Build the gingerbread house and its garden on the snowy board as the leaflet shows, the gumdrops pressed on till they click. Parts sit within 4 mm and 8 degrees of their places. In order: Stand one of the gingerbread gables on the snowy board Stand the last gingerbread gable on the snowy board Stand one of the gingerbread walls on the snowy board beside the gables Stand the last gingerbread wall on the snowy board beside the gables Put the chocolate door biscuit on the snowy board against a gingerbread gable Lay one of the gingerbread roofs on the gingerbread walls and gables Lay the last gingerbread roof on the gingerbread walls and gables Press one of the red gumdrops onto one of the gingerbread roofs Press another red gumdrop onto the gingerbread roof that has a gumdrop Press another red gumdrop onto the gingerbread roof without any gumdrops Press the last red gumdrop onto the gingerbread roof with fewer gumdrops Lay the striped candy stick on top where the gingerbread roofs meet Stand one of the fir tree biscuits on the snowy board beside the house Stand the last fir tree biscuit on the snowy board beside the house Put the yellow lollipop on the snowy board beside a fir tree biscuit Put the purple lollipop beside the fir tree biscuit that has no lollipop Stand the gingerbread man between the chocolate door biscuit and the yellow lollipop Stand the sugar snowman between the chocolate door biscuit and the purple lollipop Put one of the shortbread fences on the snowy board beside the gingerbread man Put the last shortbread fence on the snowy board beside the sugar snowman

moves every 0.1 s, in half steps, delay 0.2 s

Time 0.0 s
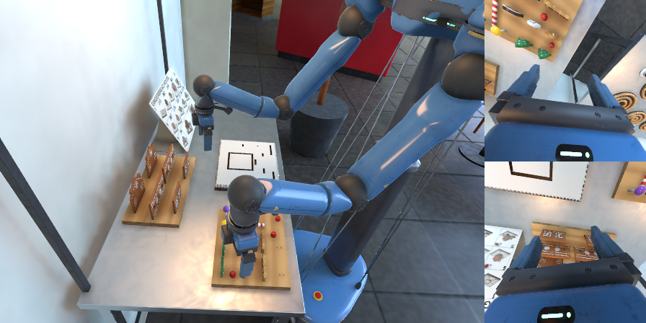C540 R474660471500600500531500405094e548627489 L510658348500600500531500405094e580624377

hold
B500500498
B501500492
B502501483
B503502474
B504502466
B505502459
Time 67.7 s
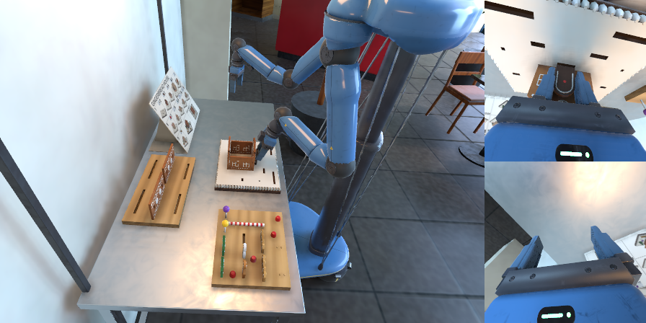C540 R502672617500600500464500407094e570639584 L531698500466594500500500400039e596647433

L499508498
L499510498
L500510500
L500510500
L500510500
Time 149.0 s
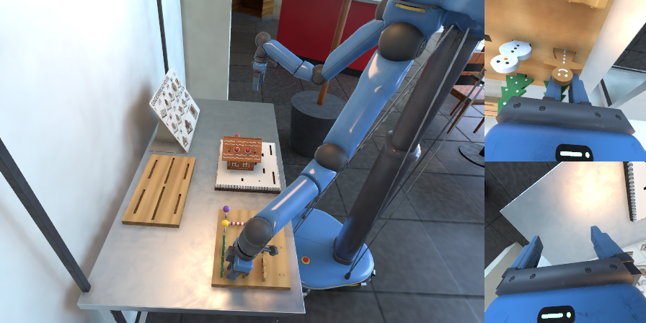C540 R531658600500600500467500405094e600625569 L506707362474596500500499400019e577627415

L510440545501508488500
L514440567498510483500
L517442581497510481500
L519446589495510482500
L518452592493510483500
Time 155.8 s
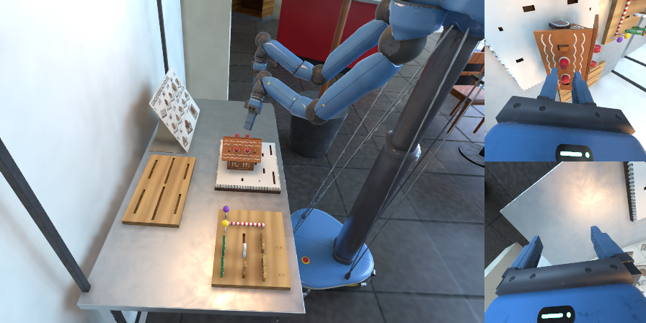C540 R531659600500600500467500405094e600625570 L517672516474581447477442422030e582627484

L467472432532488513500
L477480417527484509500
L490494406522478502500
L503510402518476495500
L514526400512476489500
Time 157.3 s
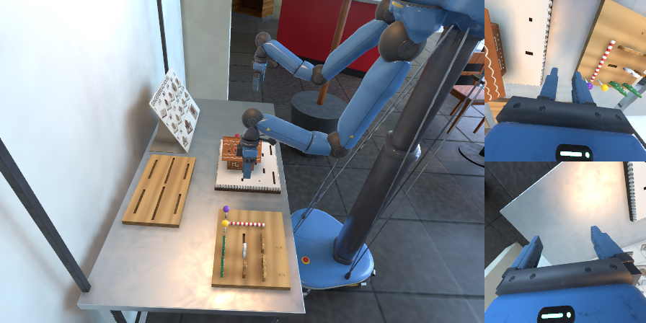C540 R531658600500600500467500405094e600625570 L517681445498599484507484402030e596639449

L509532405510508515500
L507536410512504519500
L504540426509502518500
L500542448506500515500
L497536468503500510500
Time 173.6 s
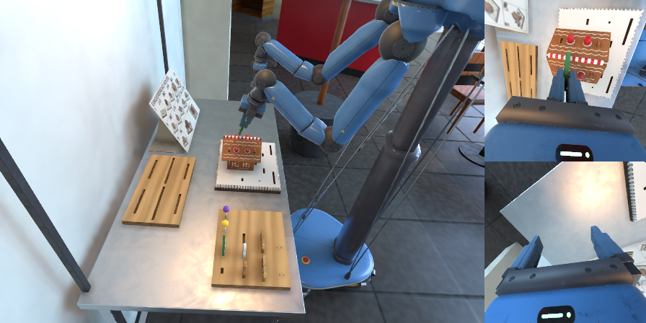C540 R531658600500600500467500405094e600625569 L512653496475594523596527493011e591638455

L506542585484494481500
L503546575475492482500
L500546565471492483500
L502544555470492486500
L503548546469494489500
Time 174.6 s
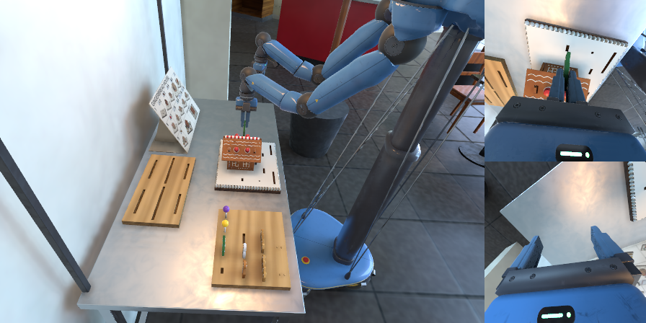C540 R531659600500600500467500405094e600625569 L514680530500597478600500500011e572622486

L502526499
L500516500
L500510500
hold
hold
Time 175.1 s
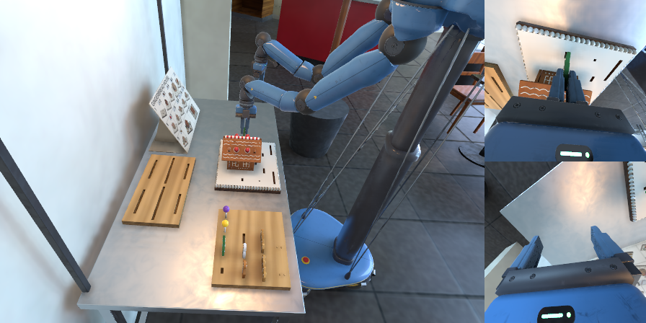C540 R531658600500600500467500405094e600625569 L515688531500597476600500500011e570619489

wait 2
L500500500
L500504500
L498508501
L498510501
L500510500
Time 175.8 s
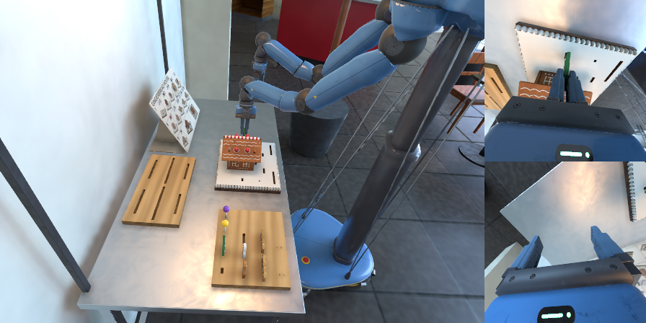C540 R531658600500600500467500405094e600625569 L515689531500597476600500500011e570619489

L500510500
L500508500
L502508499
L502508499
L500508500
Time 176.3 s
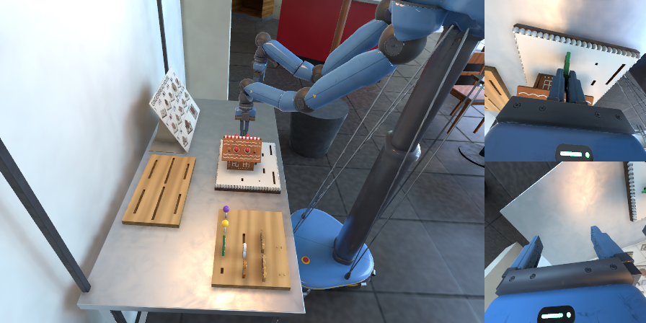C540 R531658600500600500467500405094e600625570 L514692531500597475600500500011e570618490

L500506500
L500502500
hold
hold
L500500500500500500515
L500500500500500500513
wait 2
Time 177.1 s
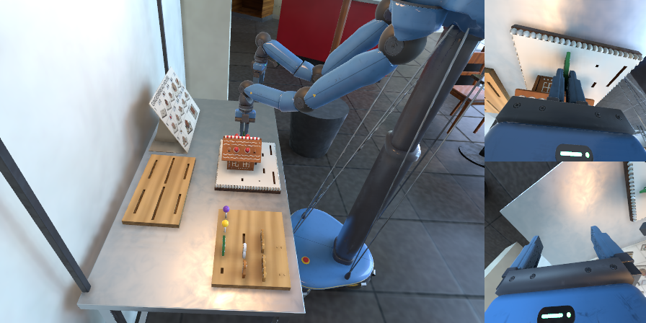C540 R531658600500600500467500405094e600625569 L514694531500597476600500500011e569618490

hold
hold
L500494500
L501486502
L501474506
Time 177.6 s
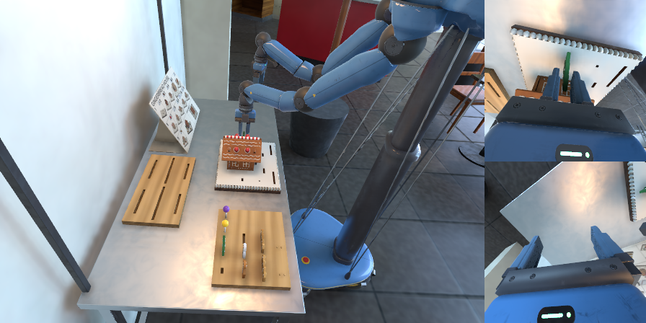C540 R531658600500600500467500405094e600625569 L514694531500597476600500500024e569618490

L501460511
L500452509503502501500
L497452504506502499500
L495456491512504498500
L492458475520508499500
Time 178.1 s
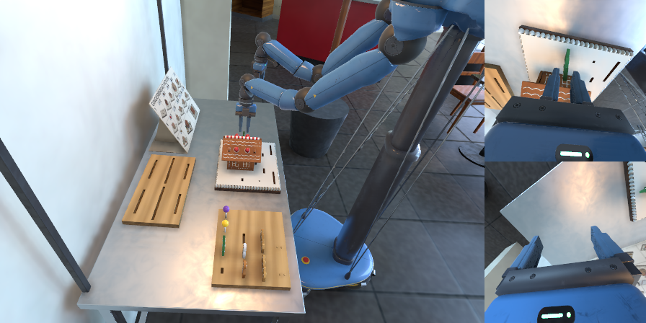C540 R531658600500600500467500405094e600625569 L514686533499597477600501499024e570619490

L489456454523512501514
L490454433525518505500
L496454419523520509500
L499458411515520515500
L498466402502518517500
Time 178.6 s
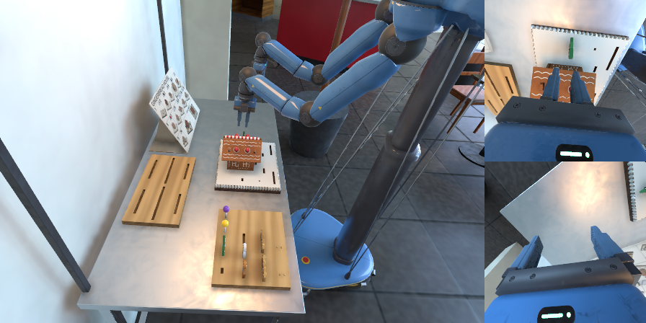C540 R531659600500600500467500405094e600625570 L512673524497600495599503490024e575627477

L498474397490514519500
L493482395478510518500
L489490393470504516500
L488492394465500511500
L486494399463500508500
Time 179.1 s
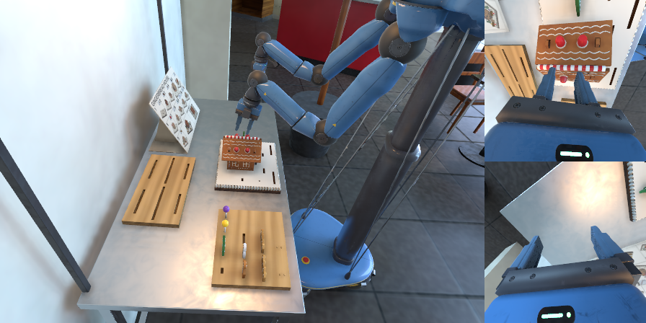C540 R531658600500600500467500405094e600625570 L511664497480598496595518474038e587636462

L485496397463498506500
L486494395463494503500
L487496392467492497500
L487500389473492491500
L490506390485492488500
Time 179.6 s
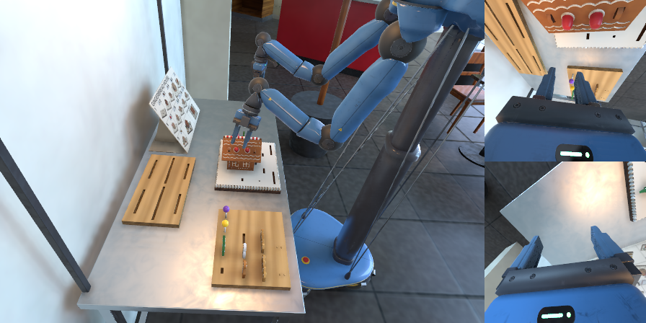C540 R531658600500600500467500405094e600625570 L507662468474590465594516470038e590637457

L492512394497490486500
L494518397509490486500
L496520401518490486500
L497522403524490490500
L496522405529490491500
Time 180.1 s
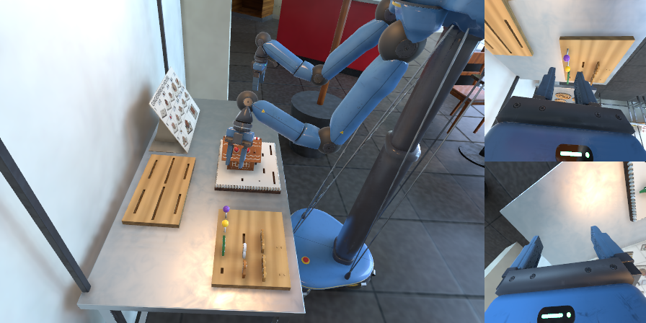C540 R531658600500600500467500405094e600625570 L504665439487589456597502477038e586637452

L494520406531488495500
L491520405530488498500
L490522406527490500500
L489522404523490501500
L490526408519488501500
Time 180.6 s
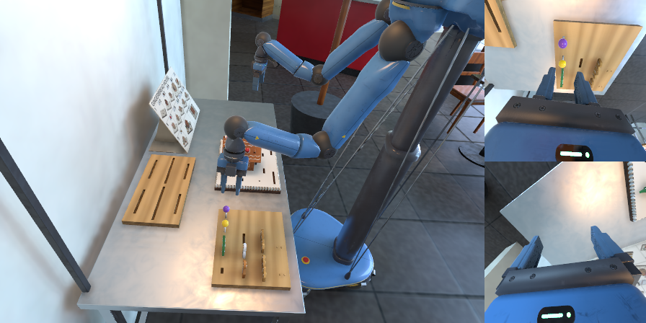C540 R531658600500600500467500405094e600625570 L502671412498598482599500487038e578634440

L491530412515488499500
L493534427511490499500
L498536449506494499500
L500534470502496499500
L499524489
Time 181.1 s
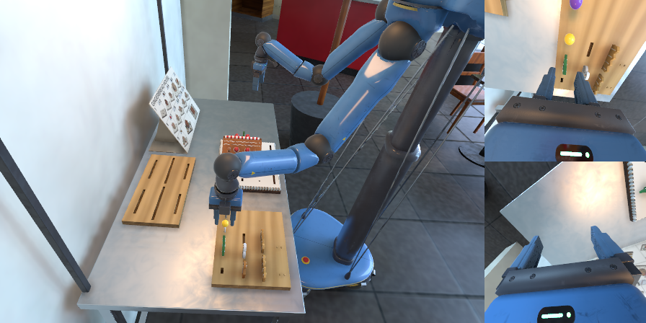C540 R531658600500600500467500405094e600625570 L499679388499600499600501498038e569627425

L500516500
hold
hold
hold
hold
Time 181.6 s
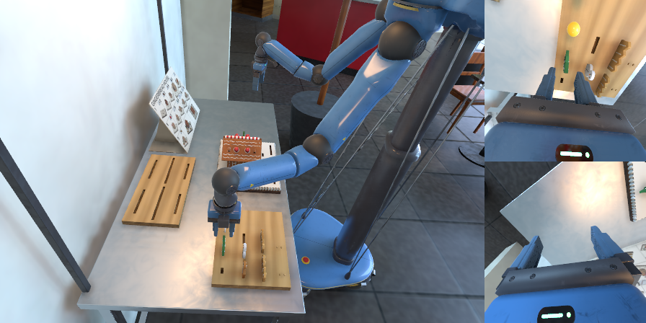C540 R531658600500600500467500405094e600625569 L498686384500600500600500499038e568625423

L502506499
L504514500
L504526500500498500500
L503536501
L500536500
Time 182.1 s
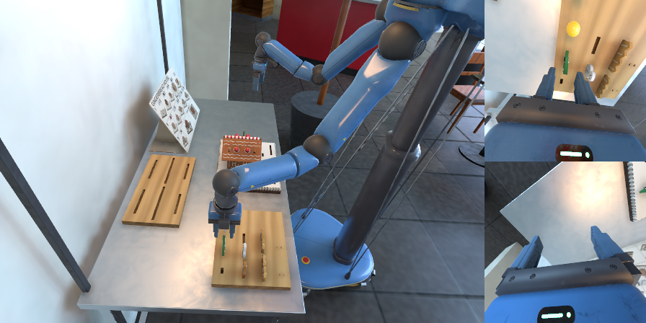C540 R531658600500600500467500405094e600625569 L499688384500600500600500500038e568626423

L498532501
L500522500
L500514500
hold
L500500500
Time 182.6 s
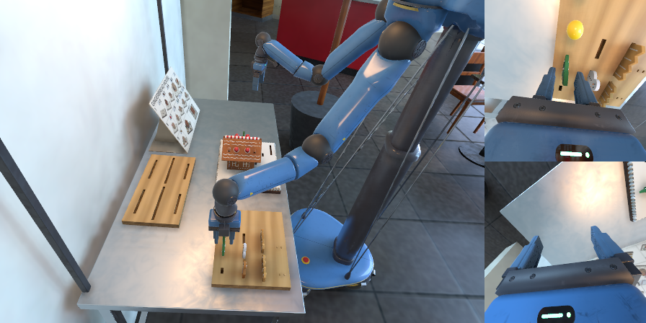C540 R531658600500600500467500405094e600625569 L499696384500600500600500500038e568625423

L500500500498500501462
hold
hold
hold
L502498499
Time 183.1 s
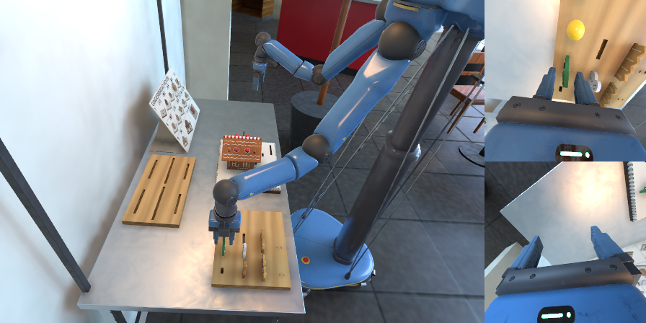C540 R531658600500600500467500405094e600625569 L499697384500600500600500500038e568625423

hold
hold
hold
L500498500
L500492500
L500482500
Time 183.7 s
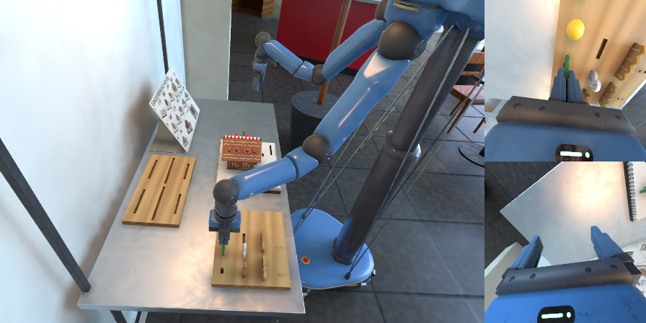C540 R531658600500600500467500405094e600625569 L499697384500600500600500500007e568625423

L501472502
L501464502
L500454509501500502500
L498442522500500504500
L500436543497498506500
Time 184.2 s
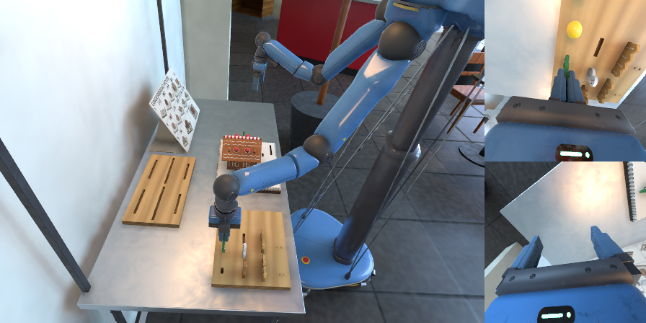C540 R531658600500600500467500405094e600625569 L499691384499600499600501500007e569626423

L503436566495496507500
L508446584497496506500
L510462594500496504500
L513480599
L512492602503498496500
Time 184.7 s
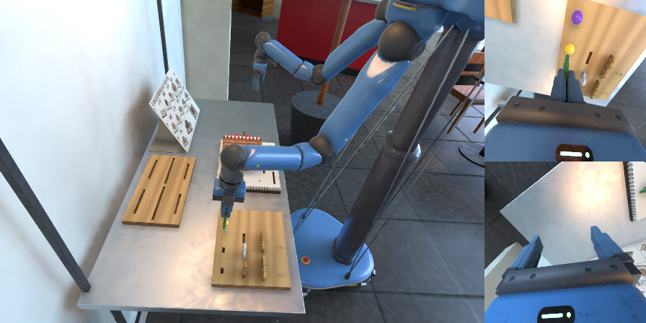C540 R531658600500600500467500405094e600625569 L500675398493600496600507502007e576631432

L515502603504498495500
L517508602505498497500
L520512603506500499500
L522512603508502498500
L526514602508504498500
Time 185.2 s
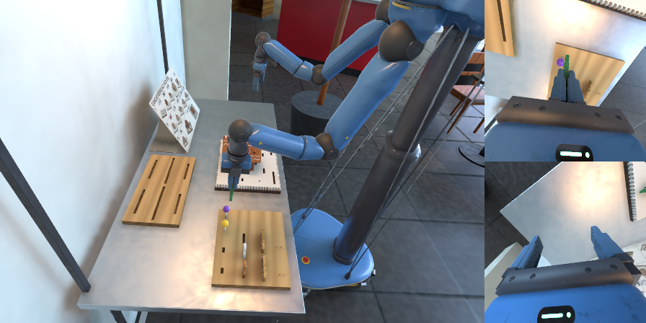C540 R531658600500600500467500405094e600625569 L504673426494600498600506505007e583636442

L525516600505504497500
L524520598503504496500
L522524594500504496500
L519530580497504495500
L514534562495502496500
